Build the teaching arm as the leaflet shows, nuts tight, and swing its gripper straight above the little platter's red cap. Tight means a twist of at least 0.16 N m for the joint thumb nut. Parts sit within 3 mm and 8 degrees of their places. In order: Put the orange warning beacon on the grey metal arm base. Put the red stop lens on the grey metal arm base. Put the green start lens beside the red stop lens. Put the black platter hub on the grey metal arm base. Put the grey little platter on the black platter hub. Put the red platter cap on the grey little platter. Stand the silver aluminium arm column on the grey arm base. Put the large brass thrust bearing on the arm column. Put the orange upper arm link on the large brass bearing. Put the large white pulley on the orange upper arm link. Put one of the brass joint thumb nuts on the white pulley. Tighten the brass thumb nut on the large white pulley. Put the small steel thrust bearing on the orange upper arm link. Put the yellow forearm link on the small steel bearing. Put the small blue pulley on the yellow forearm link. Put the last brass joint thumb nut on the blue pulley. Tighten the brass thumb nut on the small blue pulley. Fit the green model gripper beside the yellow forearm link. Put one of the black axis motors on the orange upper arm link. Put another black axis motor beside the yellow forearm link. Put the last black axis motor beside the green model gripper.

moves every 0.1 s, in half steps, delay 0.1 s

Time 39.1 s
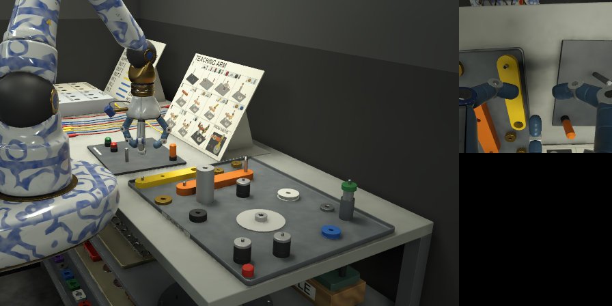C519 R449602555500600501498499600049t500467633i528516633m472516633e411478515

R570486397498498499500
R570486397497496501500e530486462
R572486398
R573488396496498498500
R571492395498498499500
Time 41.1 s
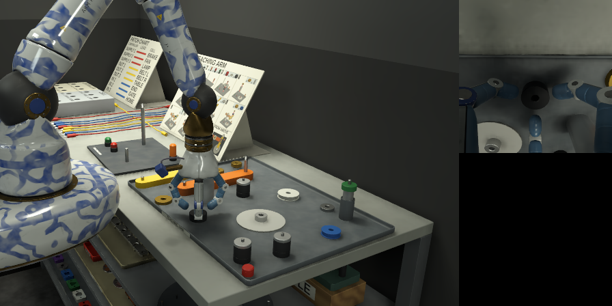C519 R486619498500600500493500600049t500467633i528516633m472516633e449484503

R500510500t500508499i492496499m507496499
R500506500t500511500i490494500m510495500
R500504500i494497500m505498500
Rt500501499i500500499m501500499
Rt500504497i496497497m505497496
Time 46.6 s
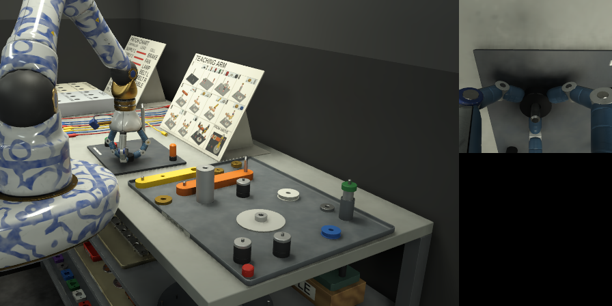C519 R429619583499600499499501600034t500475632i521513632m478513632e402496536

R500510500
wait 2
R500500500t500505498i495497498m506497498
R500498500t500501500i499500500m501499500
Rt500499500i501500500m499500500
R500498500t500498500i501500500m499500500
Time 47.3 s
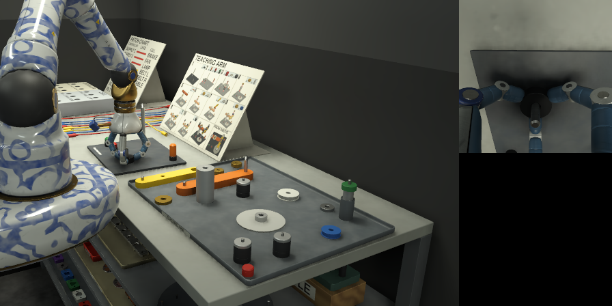C519 R429620583499600499499501600035t500475632i522513632m478513632e402497537

Rt500498499i501501499m499501499
Rt500498499i502501499m498501499
Rt500495501i505503501m495503501
Ri504502501m496502501
hold
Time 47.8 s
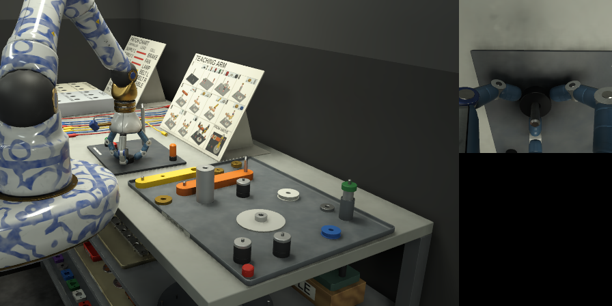C519 R429620583499600499499501600045t500470633i526515632m473515633e402497537

R501496498t500499500
R501484498498500499500i501500501
R501468498t500502499i498498500m503499500
R504446497t500501499i498499499m502499499
R512428491t500503499i495497498m505497498e495462463
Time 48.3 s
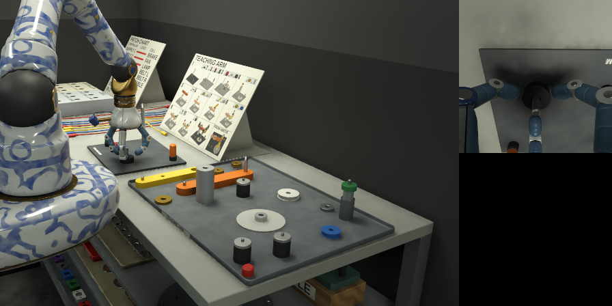C519 R429617583499600498499502600047t500468633i527516633m472516633e401495535

R536424467t500503500i498499500m503499500e507454454
R561432442500498500500t500501500i497498499m503498499e524452447
R581452426t500499500i500500501m500500501e537458449
R591472417t500501500e543468459
R594488415498498499500e547478469
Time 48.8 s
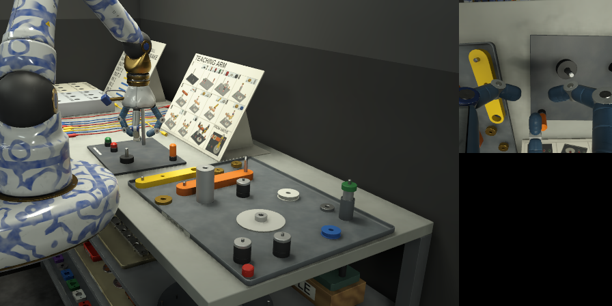C519 R443598570499600500498500600040t500471632i524513632m476514632e406483522

R595494413e547484473
R595496413e547488476
R595496413500498500500e548492478
R594498415
R595496413498498499500
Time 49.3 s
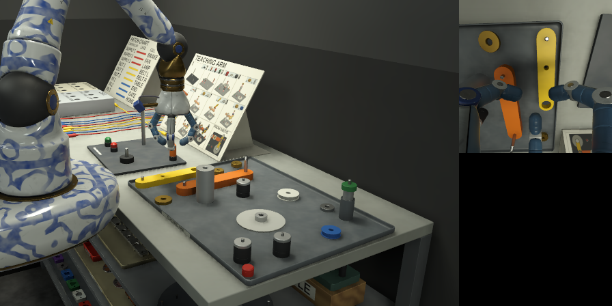C519 R469597546499600500496500600039t500472632i524514633m476514633e419478514

R595496413
R595496413
R594496415499498497500e552510487
R592496414e553514490
R593500412500498500500e561518488
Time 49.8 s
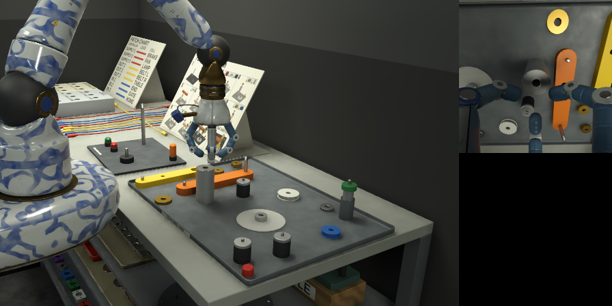C519 R492596525499600500495500600039t500472632i524514633m476514633e434479509

R592506415e567524486
R590522419499498497500e573534487
R582540424499498497500e576542489
R563556443e570544493
R537562465e555540496
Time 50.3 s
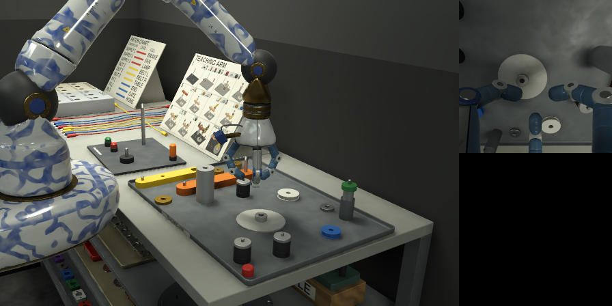C519 R518602501499600500493500600039t500472632i524514633m476514633e453487506

R518554484e536530501
R507538495e520520502
R500520500501500498500e508508502
hold
hold
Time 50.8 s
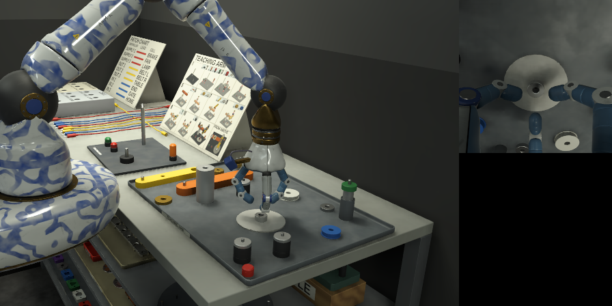C519 R521613497499600500493500600039t500472632i524514633m476514633e462495505

hold
R502510501
R500522500
R500528500
R500530500
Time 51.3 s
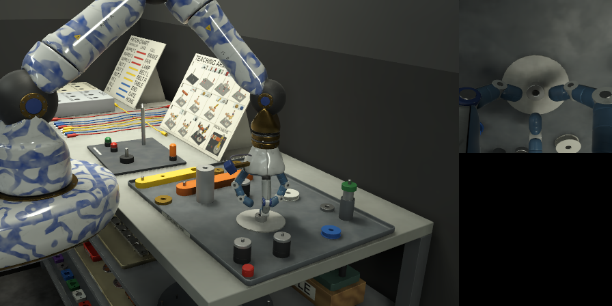C519 R521615498500600500493500600039t500472632i524514633m476514633e463496505

R500524500
R500516500t500503500i498499500m503499500
R498510499t500508500i493496500m507496500
R500506500t500511500i490494500m511494500
Rt500510500i490494500m509494500
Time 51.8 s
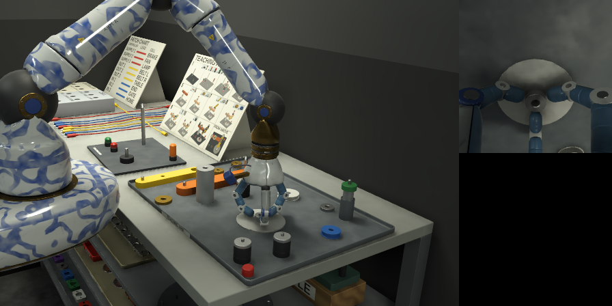C519 R521621497499600500493500600030t500478632i520512633m480512633e466499506

Rt500498499i498499498m502499498
Rt500501496i494497494m506497494
Rt500506494i489494490m511494490
R500496500t500508495m512493491
R500484500m511494493
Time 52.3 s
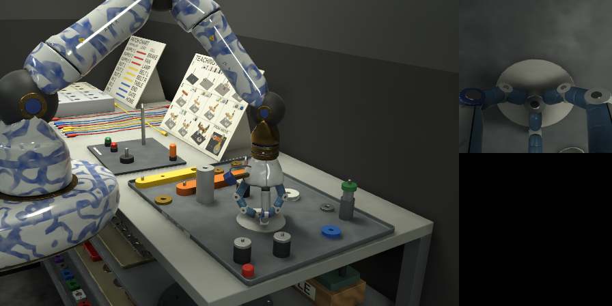C519 R521621498499600500493500600023t500480631i517509631m483509631e466499506

R500468500
R496444503
R492426507
R470416525e440454506
R447418547500502500500
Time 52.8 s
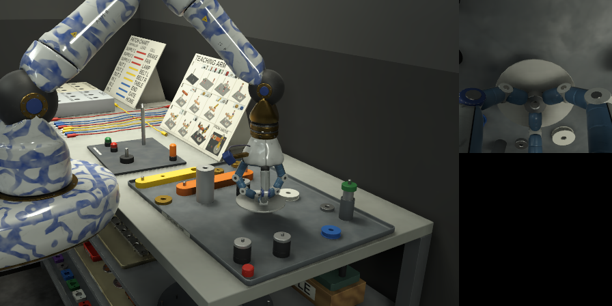C519 R520607499500600500493500600023t500480631i517509631m483509631e460493505

R427440567
R416464579499502502500
R408484586
R406494585499502502500e433480518
R408498585e439486519
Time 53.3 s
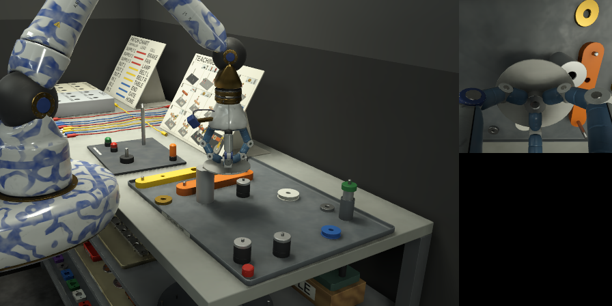C519 R501596516500600500494500600023t500480631i517509631m483509631e440481507

R408500586e443488517
R408500585502502501500e445492513
R406500585
R406500585499502502500
R408500585
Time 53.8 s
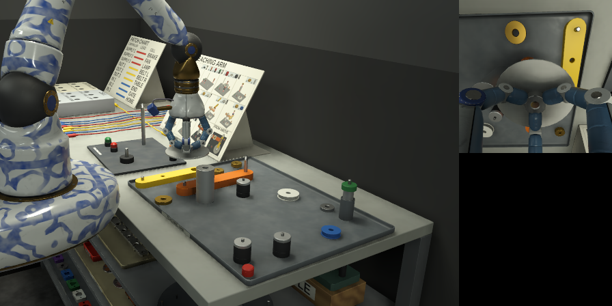C519 R474596542501600500496500600023t500480631i517509631m483509631e423478512

R408500585
R408500585502502501500
R409500583e453512524
R408502585e451518528
R406508585502502501500e453522531
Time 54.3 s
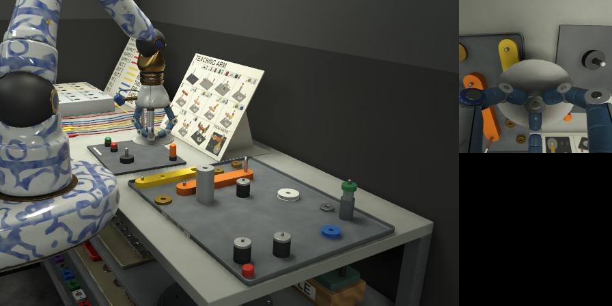C519 R449596565500600499498501600023t500480631i517509631m483509631e411480518

R413516580e460528535
R428528566e468530537
R445538550e475532537
R470536529
R489528512
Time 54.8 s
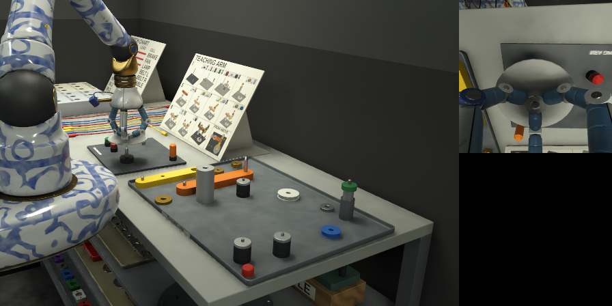C519 R430603583500600499499501600023t500480631i517509631m483509631e400488528

R499516502
Ri490494494m510493494
hold
hold
hold
R500500500
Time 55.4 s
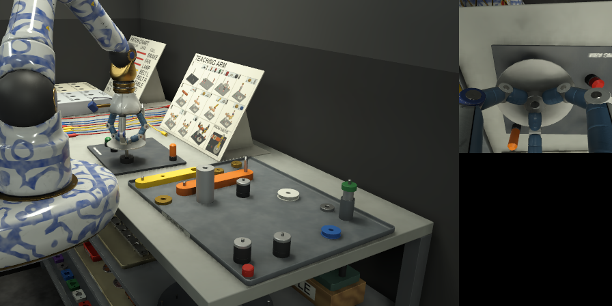C519 R429607583500600500499500600023t500480631i517509631m483509631e400490530

R500504500
R499508502497500501500
R499510502
R500510500
R501510498
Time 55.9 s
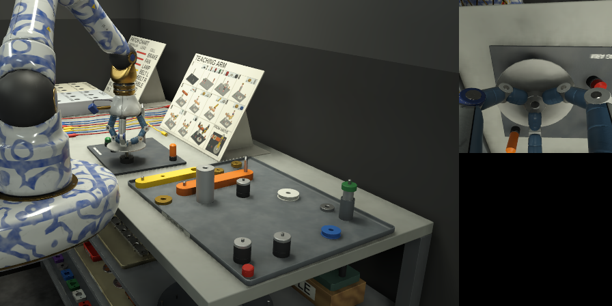C519 R429609584500600498499502600023t500480631i517509631m483509631e400491531

R501510498
R500510500
R500510500
R500510500
R500510500
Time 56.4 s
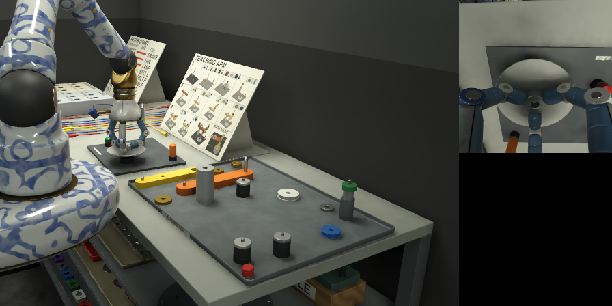C519 R429612584500600498498502600023t500480631i517509631m483509631e400493533

R500510500
R500510500
R500510500
R500510500
R500510500
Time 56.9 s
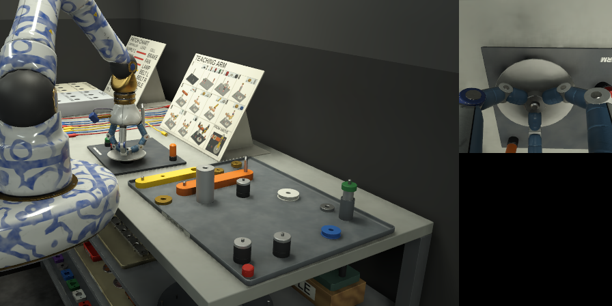C519 R429615584500600498499502600023t500480631i517509631m483509631e401494534

R500506500
R500502500
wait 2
R500498500t500505498i493495496m508496496
Rt500501499i498499499m502499499
R500496500t500499500i500501500m499500500
Rt500499500i501501500m499501500
Rt500498500i501501500m499501500
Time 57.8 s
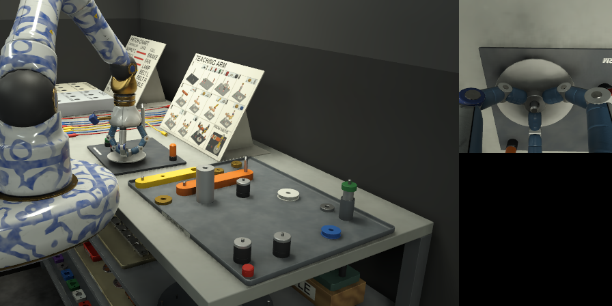C519 R429616584500600499499501600025t500479631i518509632m482509632e401495535

Rt500498499i502501499m498501499
Rt500494501i505503500m495503500
Rt500496500m495503500
Rt500497501i504503501
R500498500m498502501
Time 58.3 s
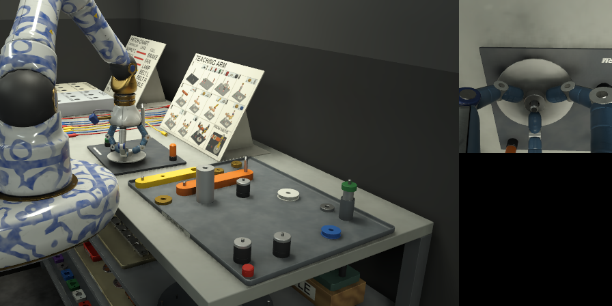C519 R429615584500600499499501600033t500474632i521511631m479511632e401495535

R500486500
R502470496t500503501i498499501m502500501
R508452489t500504499i497499499m503498498
R518440476t500502500i499499500m502499500
R537442449t500502499i497498498m503498498e511456451
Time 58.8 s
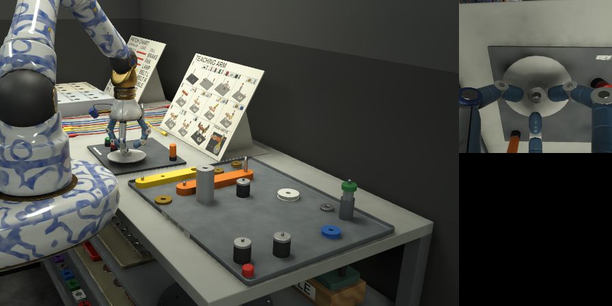C519 R430609583500600499499501600035t500475632i522513632m478513633e401491531

R555452423500498500500t500505498i493496496m507496496e519454444
R565470410t500500499i498499500m502499500
R570484404t500498501i502501502m498501502
R571494402t500497502
R571498400498498499500
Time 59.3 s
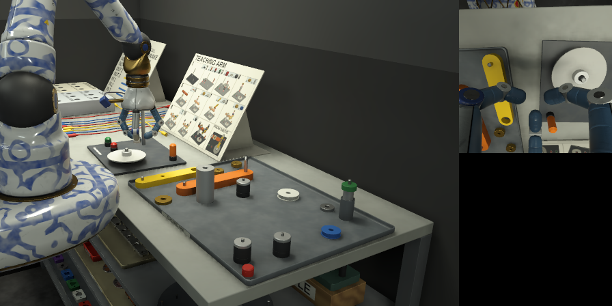C519 R444599563500600500498500600028t500477631i519511631m481511631e407479517

R571500400
R570500401e532486470
R569502399e531490472
R567502398498498499500e534492471
R567500398e536494472
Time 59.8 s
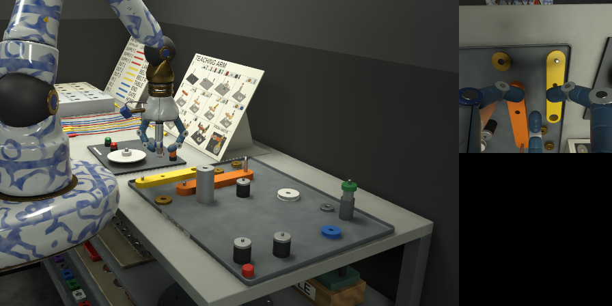C519 R462598536500600500496500600033t500475633i521512632m479512632e418474507

R565500397e537496474
R563500397e539498478
R563500397498498499500e540500481
R562500395e542504482
R562502395
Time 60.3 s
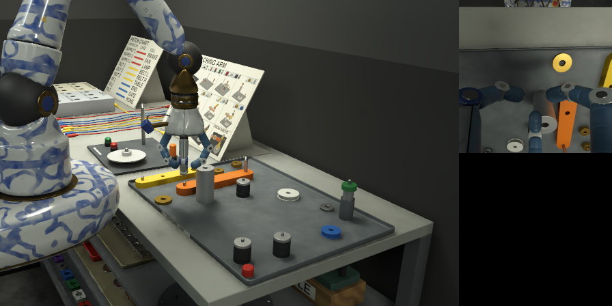C519 R479598508499600500495500600033t500475633i521512632m479512632e428473499

R559502396
R560500394
R557500392498498499500
R557500392e555520478
R556502394e558524477
